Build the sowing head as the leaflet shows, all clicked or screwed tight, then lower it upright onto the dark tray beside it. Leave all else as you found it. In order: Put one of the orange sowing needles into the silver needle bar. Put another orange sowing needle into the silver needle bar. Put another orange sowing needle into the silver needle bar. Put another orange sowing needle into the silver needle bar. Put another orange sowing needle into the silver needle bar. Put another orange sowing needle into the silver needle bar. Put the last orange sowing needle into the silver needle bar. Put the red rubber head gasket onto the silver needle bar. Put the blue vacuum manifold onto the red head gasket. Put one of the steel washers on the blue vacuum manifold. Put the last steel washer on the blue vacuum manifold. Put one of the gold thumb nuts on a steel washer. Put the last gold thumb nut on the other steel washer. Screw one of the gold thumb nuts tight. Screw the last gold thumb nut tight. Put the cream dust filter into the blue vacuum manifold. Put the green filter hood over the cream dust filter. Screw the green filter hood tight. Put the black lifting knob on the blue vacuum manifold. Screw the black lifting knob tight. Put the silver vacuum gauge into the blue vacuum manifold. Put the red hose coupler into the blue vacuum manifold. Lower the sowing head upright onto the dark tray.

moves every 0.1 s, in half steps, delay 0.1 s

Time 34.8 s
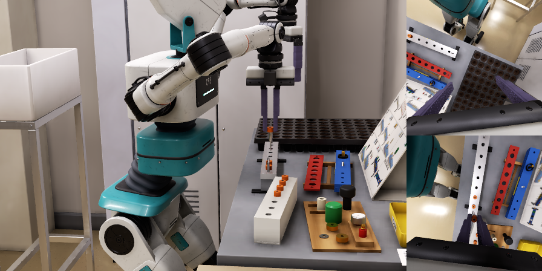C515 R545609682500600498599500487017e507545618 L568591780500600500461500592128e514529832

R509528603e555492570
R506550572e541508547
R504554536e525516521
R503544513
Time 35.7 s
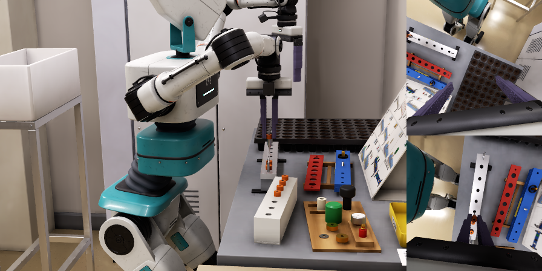C515 R546621698500600500599500487017e517546629 L568591780500600500461500592128e514529832

R500500500
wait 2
R500512500
R502524501
R502534501
R500542500502500501500
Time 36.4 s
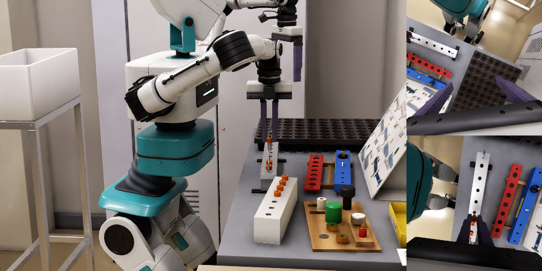C515 R546625699500600499599500487017e518548629 L568591780500600500461500592128e514529832

R500552500
R501556498
R500546500
R500528500
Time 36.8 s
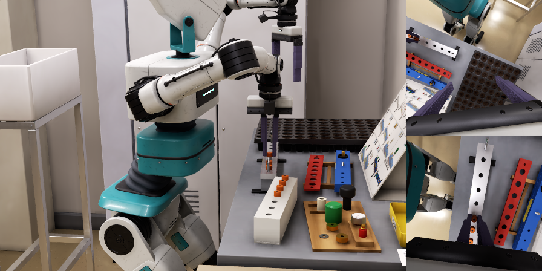C515 R546636698500600500599500487017e521554629 L568591780500600500461500592128e514529832

R500512500
hold
hold
R500512500
R500518500
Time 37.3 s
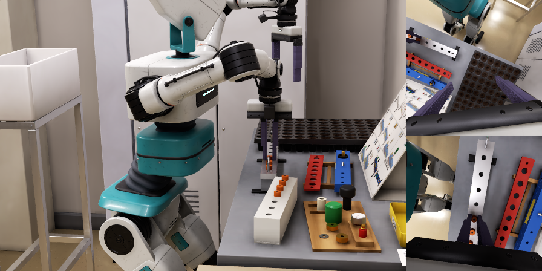C515 R546637698500600500599500487017e521554629 L568591780500600500461500592128e514529832

R500518500
hold
hold
R498510499499500502510
R500504500499500502514
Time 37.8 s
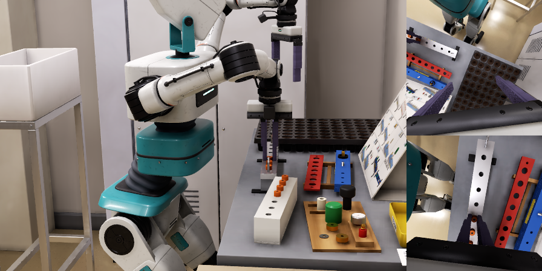C515 R546637698500600500599500487017e521554629 L568591780500600500461500592128e514530832

hold
hold
R500502500
R500496500
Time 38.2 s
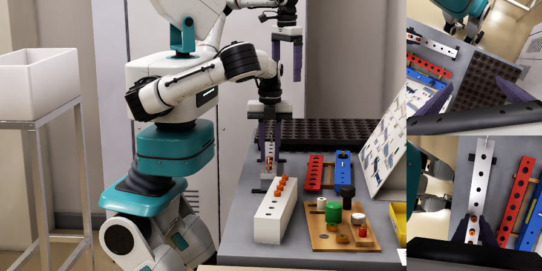C515 R546638698500600500599500487031e522554629 L568591780500600500461500592128e514530832

R500482500
R499462497e487476498
R499436488
R498422472
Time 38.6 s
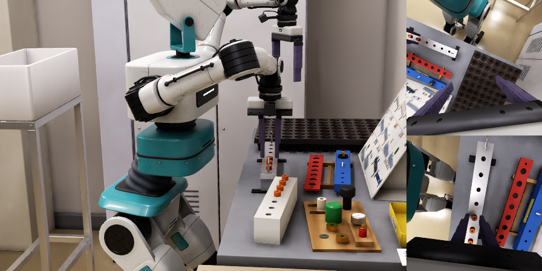C515 R546632698500600500599500487031e519550628 L568591780500600500461500592128e514529832

R498444436
R497478403
R495502379
R494512369e424528415
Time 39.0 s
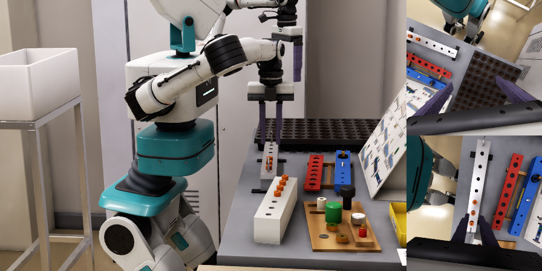C515 R546622682500600500599500487031e507551613 L568591780500600500461500592128e514529833

R495516368e418530423
R496516369e419536433
R495516368e421538443
R495516368498500499500e422534454
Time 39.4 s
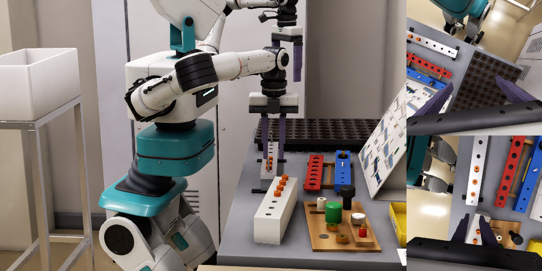C515 R545625653500600501599500487031e489559598 L568591780500600500461500592128e514529833

R496516373
R497514385
R498510414
R498506445
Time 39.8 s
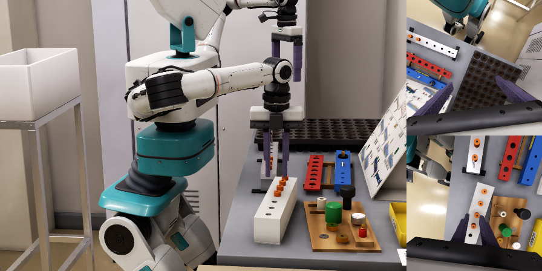C515 R544628626500600501599500487031e476566592 L568591780500600500461500592128e514529833

R502502474
R502502492
hold
hold
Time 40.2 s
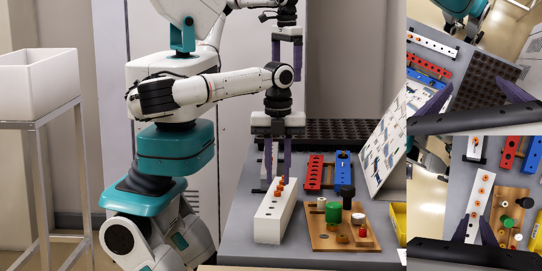C515 R544629621500600500599500487031e475567591 L568591780500600500461500592128e514529833

hold
hold
hold
R500516500
R500532500
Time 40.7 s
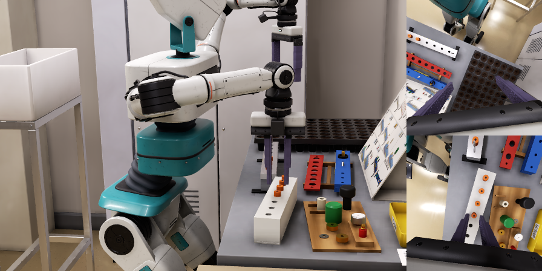C515 R544629621500600500599500487031e475567591 L568591780500600500461500592128e514529832

R498536499
R498530499
R500518500
hold
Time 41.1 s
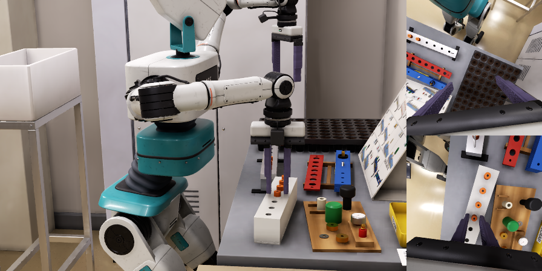C515 R543636621500600500599500487031e475569591 L568591780500600500461500592128e514529832

hold
R500498500500500500470
hold
hold
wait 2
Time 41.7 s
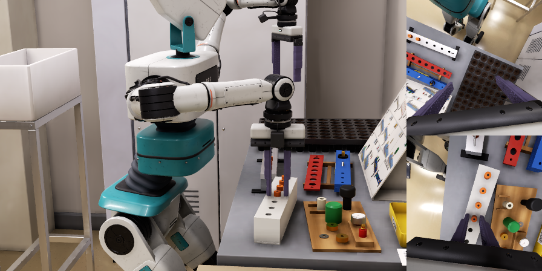C515 R543637621500600500599500487017e475569591 L568591780500600500461500592128e514529832

hold
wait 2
R500482500
R500460500
R502426501e501470507
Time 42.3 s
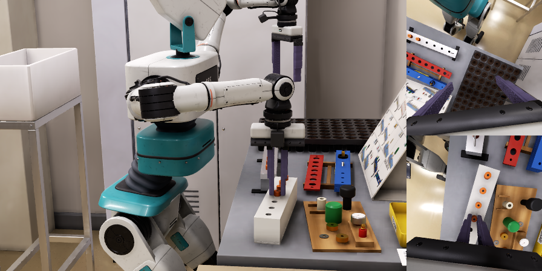C515 R544634621500600500599500487017e475568591 L568591780500600500461500592128e514529832

R501400507e505458512
R500400531e517456515
R502422559e530458520
R505456592e545460527
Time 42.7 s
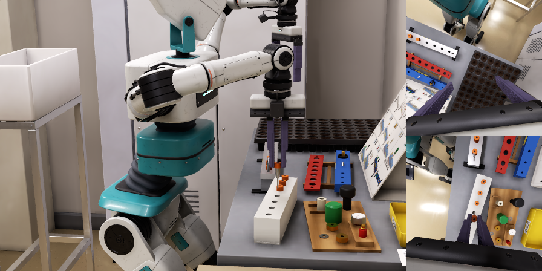C515 R544614626501600500599499487017e478559594 L568591780500600500461500592128e514529832

R507482620e557462533
R506492631e566462542
R505496632e569462550
R507498633e572464558
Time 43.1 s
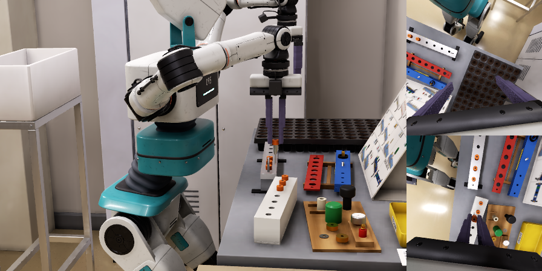C515 R545609652500600499599500487017e492550604 L568591780500600500461500592128e514529832

R507498633e572466567
R506498635e571468578
R506496635e566470587
R507496633e563472594
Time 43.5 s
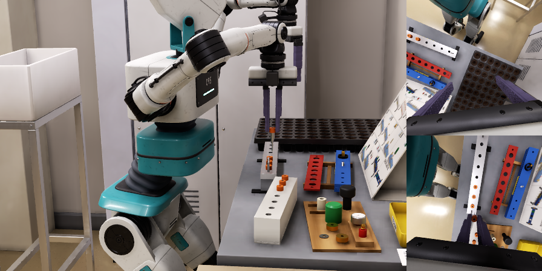C515 R546609681500600499599500487017e508542621 L568591780500600500461500592128e514529832

R508502627e555480595
R507526602e547496577
R507550571e537512552
R504554536e525518526
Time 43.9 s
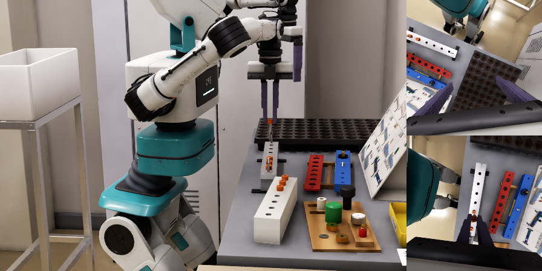C515 R547612706500600499599500487017e518541639 L568591780500600500461500592128e514529832

R503544513e513516506
R501524503
hold
hold
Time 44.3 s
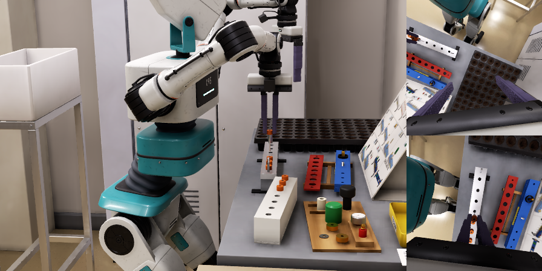C515 R547620709500600500599500487017e520543639 L568591780500600500461500592128e514530832

hold
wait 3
R503510499
R503524499
R500534500
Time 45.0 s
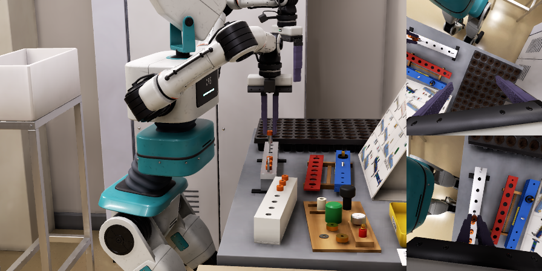C515 R548622709500600500599500487017e521544639 L568591780500600500461500592128e514530832

R500542500
R500552500
R499558502
R500546500
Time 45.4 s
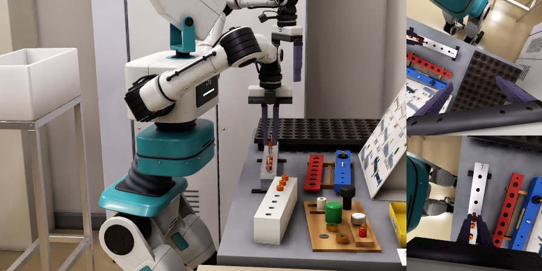C515 R548632709500600500599500487017e524548640 L568591780500600500461500592128e514530832

R500528500
R500512500
hold
hold
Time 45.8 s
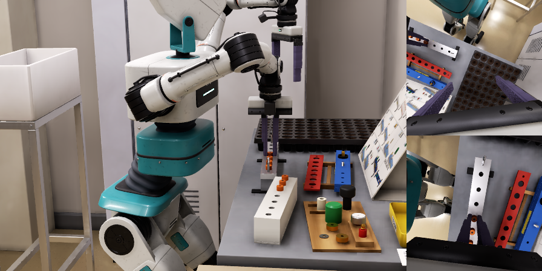C515 R548637709500600500599500487017e525550640 L568591780500600500461500592128e514529832

R500510500
R500516500
R500518500
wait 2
R500508500499500502510
R500504500499500502514
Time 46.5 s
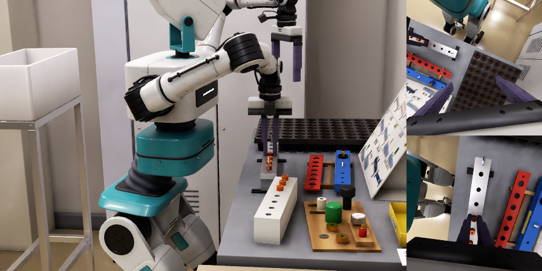C515 R548637709500600500599500487017e525550640 L568591780500600500461500592128e514530832

R500502500
hold
hold
R500496500
